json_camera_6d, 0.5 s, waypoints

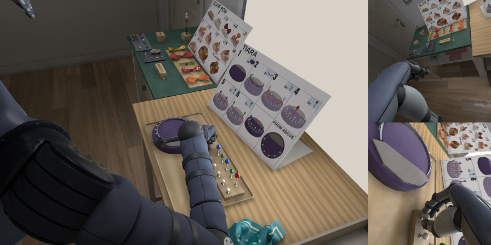R 76 95 951, 34 69 64, 5 -69 72, 7, tips 15 36 125, 24 58 125, 6 58 125, -10 40 65, -22 39 59. L -545 -329 875, -1 75 66, -63 51 -59, 96, tips 15 12 123, 21 -106 124, 4 -106 125, -13 -107 122, -28 -104 102. Base. Camera 738, 1 -75 -66
{"right": {"position": [0.076, 0.095, 0.951], "rotation": [-0.939, 0.215, 0.270, 0.048, -0.694, 0.718], "gripper": 0.007, "thumb": [0.015, 0.036, 0.125], "index": [0.024, 0.058, 0.125], "middle": [0.006, 0.058, 0.125], "ring": [-0.010, 0.040, 0.065], "little": [-0.022, 0.039, 0.059]}, "left": {"position": [-0.545, -0.329, 0.875], "rotation": [0.776, 0.418, -0.472, -0.631, 0.508, -0.586], "gripper": 0.096, "thumb": [0.015, 0.012, 0.123], "index": [0.021, -0.106, 0.124], "middle": [0.004, -0.106, 0.125], "ring": [-0.013, -0.107, 0.122], "little": [-0.028, -0.104, 0.102]}, "base": [0.000, 0.000, 0.000]}

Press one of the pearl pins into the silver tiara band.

{"right": {"position": [0.076, 0.095, 0.951], "rotation": [-0.938, 0.215, 0.270, 0.048, -0.694, 0.718], "gripper": 0.000, "thumb": [0.016, 0.043, 0.122], "index": [0.023, 0.054, 0.124], "middle": [0.006, 0.054, 0.123], "ring": [-0.010, 0.040, 0.059], "little": [-0.021, 0.040, 0.054]}, "left": {"position": [-0.545, -0.329, 0.875], "rotation": [0.776, 0.418, -0.472, -0.631, 0.508, -0.586], "gripper": 0.096, "thumb": [0.015, 0.012, 0.123], "index": [0.021, -0.106, 0.124], "middle": [0.004, -0.106, 0.125], "ring": [-0.013, -0.107, 0.122], "little": [-0.028, -0.104, 0.102]}, "base": [0.000, 0.000, 0.000]}
